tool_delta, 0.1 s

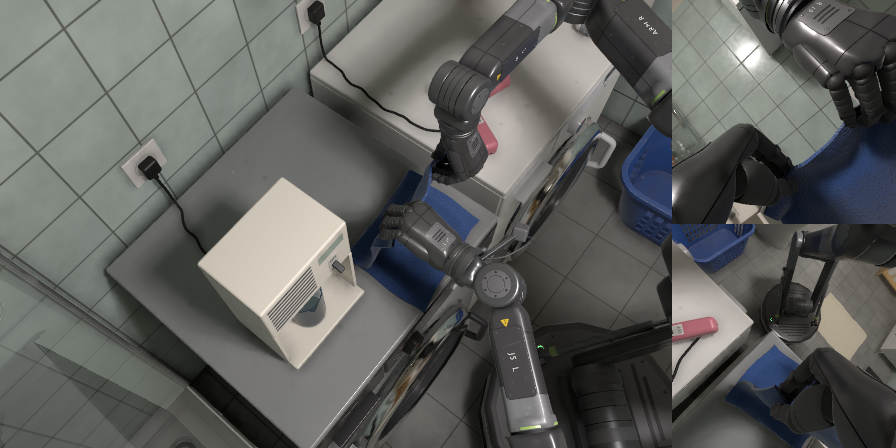R 108 956 596, -46 84 29, 71 55 -45, 1, tips 15 36 125, 20 51 126, 4 53 127, -12 47 122, -28 49 109. L 21 952 476, -55 70 45, 49 71 -50, 1, tips 16 -36 126, 22 -52 126, 5 -52 128, -13 -47 122, -28 -49 109. Camera 2001, -8 89 44, 100 9 0

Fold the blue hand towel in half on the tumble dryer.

R504454502497500500499t503525491i500488495m501490495r500500500l500501500 L496455512500499500499t502472489i498512495m500510495r500499500l501500500
